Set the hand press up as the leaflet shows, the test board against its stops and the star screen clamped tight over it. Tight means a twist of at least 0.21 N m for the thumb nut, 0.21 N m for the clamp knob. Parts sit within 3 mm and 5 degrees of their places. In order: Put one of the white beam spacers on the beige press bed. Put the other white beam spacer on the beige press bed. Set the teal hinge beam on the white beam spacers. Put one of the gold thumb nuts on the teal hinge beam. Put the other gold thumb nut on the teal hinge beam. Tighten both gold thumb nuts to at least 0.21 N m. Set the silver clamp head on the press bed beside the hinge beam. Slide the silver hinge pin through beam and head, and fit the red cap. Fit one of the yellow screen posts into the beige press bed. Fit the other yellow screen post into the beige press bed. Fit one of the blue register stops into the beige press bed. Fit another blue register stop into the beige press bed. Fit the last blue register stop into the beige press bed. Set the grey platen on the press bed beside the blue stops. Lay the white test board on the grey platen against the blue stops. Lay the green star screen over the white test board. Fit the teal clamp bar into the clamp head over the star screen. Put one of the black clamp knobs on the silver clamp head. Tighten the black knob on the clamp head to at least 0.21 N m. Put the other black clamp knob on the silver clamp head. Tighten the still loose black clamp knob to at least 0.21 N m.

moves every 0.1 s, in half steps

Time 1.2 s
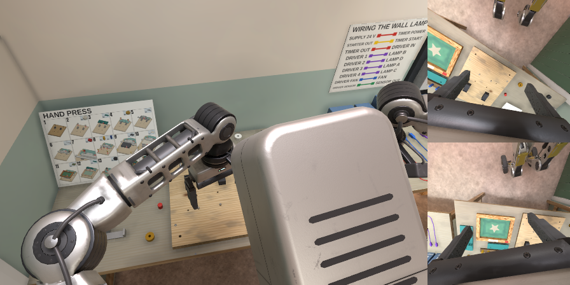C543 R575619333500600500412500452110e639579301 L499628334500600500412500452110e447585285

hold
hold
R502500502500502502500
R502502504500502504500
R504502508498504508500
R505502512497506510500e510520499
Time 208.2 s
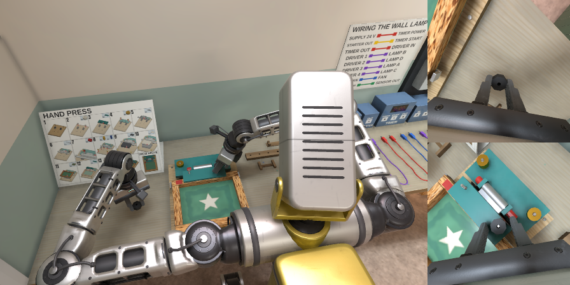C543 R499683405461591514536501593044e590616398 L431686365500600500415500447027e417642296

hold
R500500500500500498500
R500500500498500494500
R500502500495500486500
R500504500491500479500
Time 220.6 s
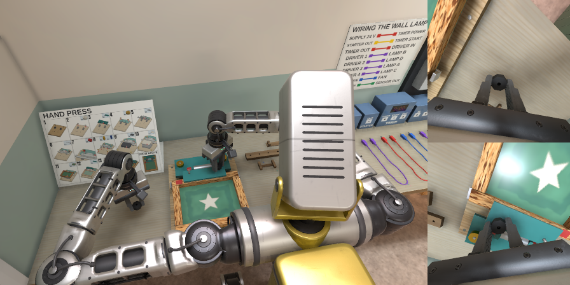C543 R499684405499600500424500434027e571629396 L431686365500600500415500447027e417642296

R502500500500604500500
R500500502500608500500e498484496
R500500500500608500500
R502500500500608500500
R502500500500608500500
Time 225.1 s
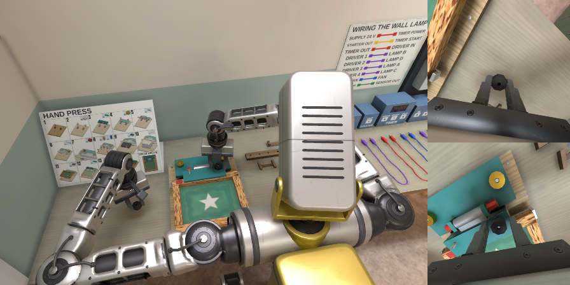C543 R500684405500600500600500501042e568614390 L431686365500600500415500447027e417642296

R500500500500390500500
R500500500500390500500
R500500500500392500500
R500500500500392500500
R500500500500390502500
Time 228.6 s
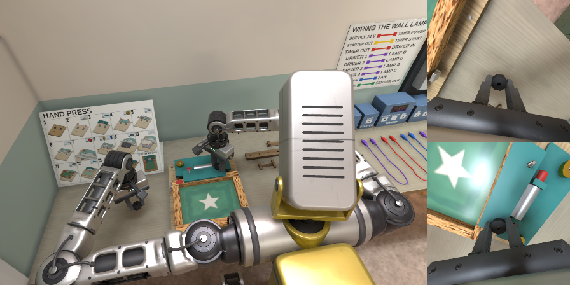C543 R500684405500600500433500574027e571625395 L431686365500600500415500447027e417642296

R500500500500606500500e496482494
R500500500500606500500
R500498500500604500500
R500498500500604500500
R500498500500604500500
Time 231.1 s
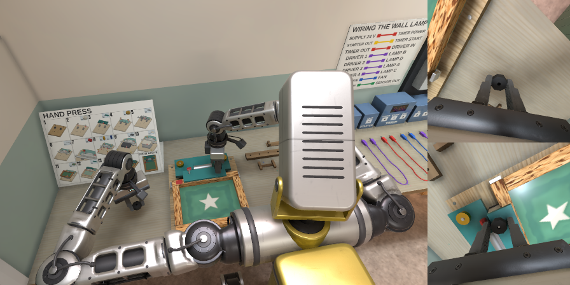C543 R499684405500600500496500400042e565607385 L431686365500600500415500447027e417642296

hold
hold
R500502498500498500500
R500502498500484500500
R500502500500464500500
R502500500500434500500
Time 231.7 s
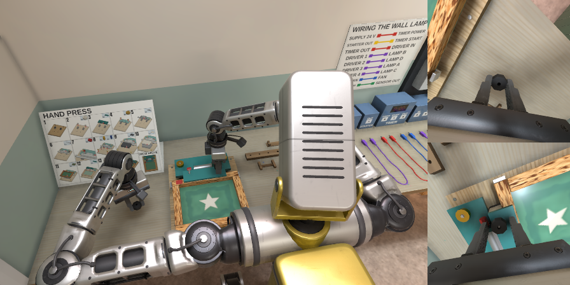C543 R499685405500600500509500400042e565608386 L431686365500600500415500447027e417642296

R502500500500406500500
R500500500500394500500
R498500500500392500500
R500500498500390500500
R500500498500390500500
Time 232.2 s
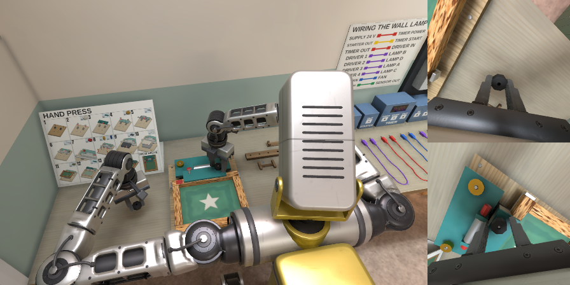C543 R500684405500600500587499451042e568613389 L431686365500600500415500447027e417642296

R500500500500390500500
R500500502500392500500
R500500500500392502500
R500500500500390500500
R500500500500390500500
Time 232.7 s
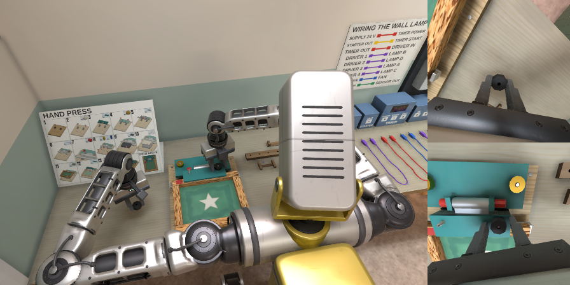C543 R500684405500600500587500549042e570618392 L431686365500600500415500447027e417642296

R500500500500390500500
R500500500500392500500
R500500500500392500500
R498500500500390502500
R500502500500390500500e502506502
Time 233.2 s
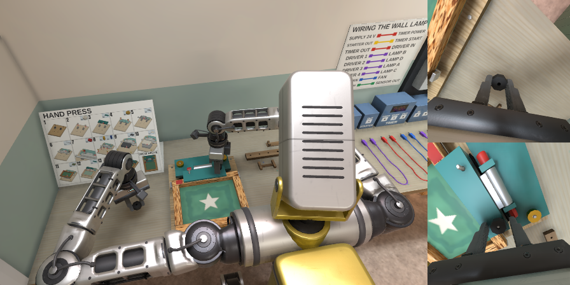C543 R500684405500600500502500600042e571622394 L431686365500600500415500447027e417642296

R500502500500390500500
R500500500500390500500
R502500500500392500500
R500500498500392500500
R500500500500390500500
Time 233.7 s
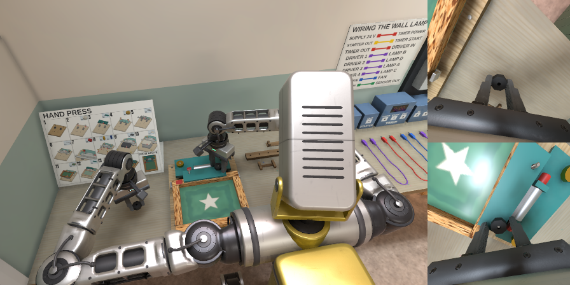C543 R500685405500600500416500554042e571625395 L431686365500600500415500447027e417642296

R500500500500390500500
R500500500500392500500
R500500500500390500500
R500500500500390500500
R500500500500398500500
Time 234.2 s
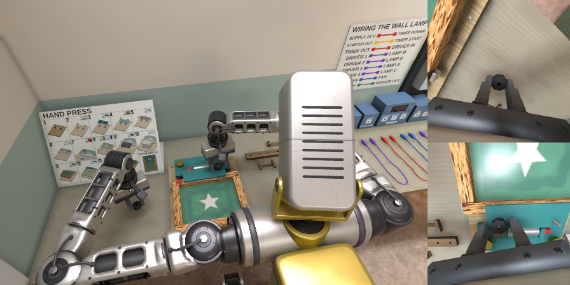C543 R499685405499600500411499455042e572628396 L431686365500600500415500447027e417642296

R500500500500436500500
hold
hold
R500500500500500500474
hold
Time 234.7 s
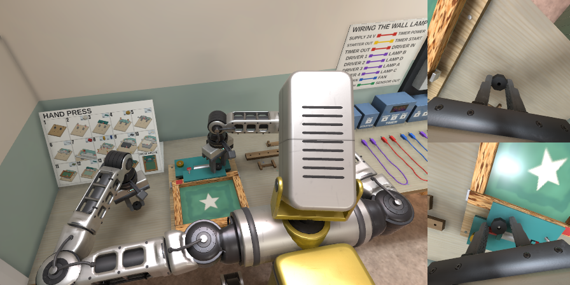C543 R499685405500600500427499432041e572629396 L431686365500600500415500447027e417642296

hold
hold
R500500500500508500500
R500500500500544500500
R500500502500584500500
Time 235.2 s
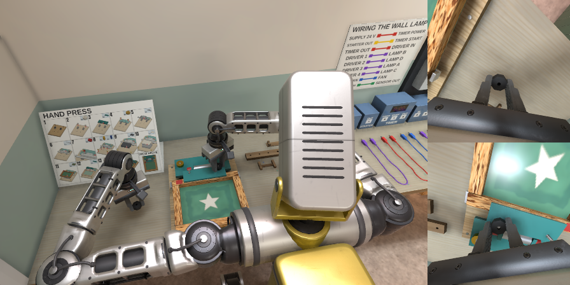C543 R499685405499600500418500442027e572629396 L431686365500600500415500447027e417642296

R500500502500600500500
R500500500500604500500e498482496
R500498500500604500500
R500498500500604500500
R500498500500604500500
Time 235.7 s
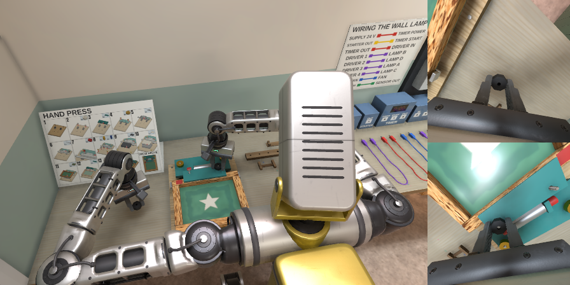C543 R500685405500600500406500534027e571625395 L431686365500600500415500447027e417642296

R500498502500604500500
R500498502500604500500
R500498502500606500500
R500498502500606500500
R500498500500604500500
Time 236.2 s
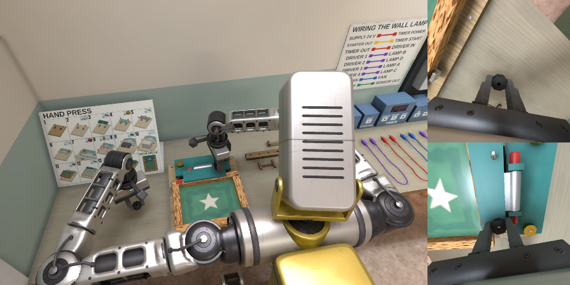C543 R500685405500600500477500597027e571623395 L431686365500600500415500447027e417642296

R500498500500604500500
R500498500500604500500
R500498500500604500500
R500498500500604500500e496480492
R500498500500604500500
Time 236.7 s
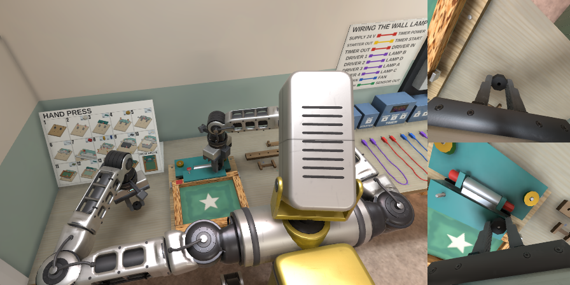C543 R500685405500600500568500574027e570619393 L431686365500600500415500447027e417642296

R500498500500604500500
R500498500500604500500
R500498500500606500500
R500498500500606500500
R500498500500604500500
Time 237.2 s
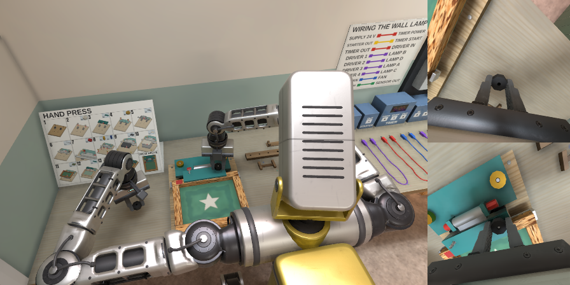C543 R500685405500600500599500484027e569615391 L431686365500600500415500447027e417642296

R500498500500604500500
R500498500500604500500
R500498500500604500500e491476483
R500498500500604500500
R500498500500604500500
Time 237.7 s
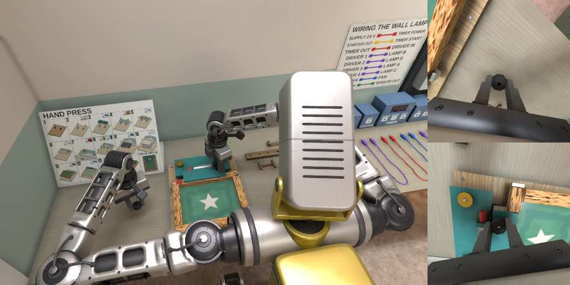C543 R499685405500600500542500409027e567610387 L431686365500600500415500447027e417642296

R500498500500596500500
R500498502500560500500
R500498502500522500500
hold
hold
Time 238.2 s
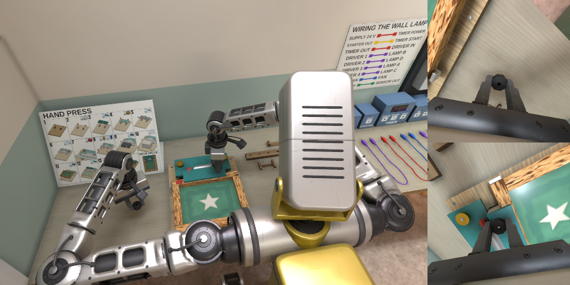C543 R499685405500600500496500400027e566607385 L431686365500600500415500447027e417642296

R500498500500500500515
hold
hold
hold
R500502500500496500500
